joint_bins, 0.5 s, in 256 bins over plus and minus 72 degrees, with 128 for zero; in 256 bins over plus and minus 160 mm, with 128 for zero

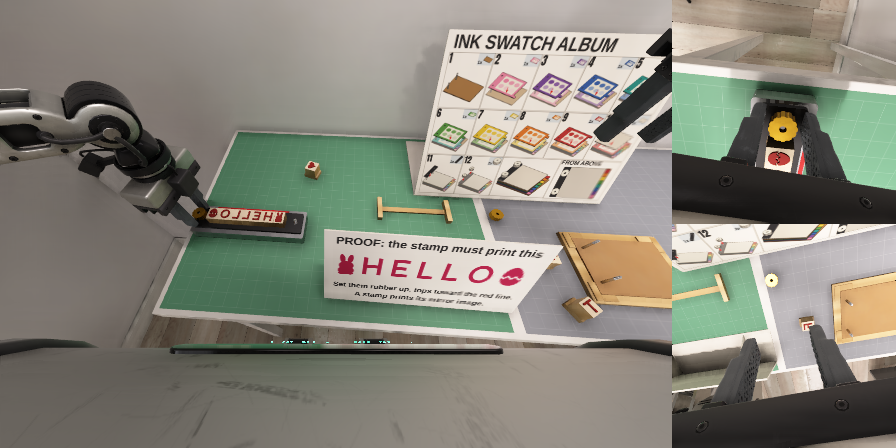R joints 101 78 -76 111 -78 112 -143, 355 -372 241, 0 0 -100, -3 -100 0, 47. L joints 97 68 -112 121 -95 76 -48, 361 284 45, 0 0 -100, 98 -18 0, 34. Torso joints 423. Base. Head 0 59. Camera 108 0 421, 52 0 -86, 0 -100 0

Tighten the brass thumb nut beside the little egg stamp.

128 128 128 128 128 128 128 110 129 129 127 129 128 128 194 78 127 128 128 128 128 128
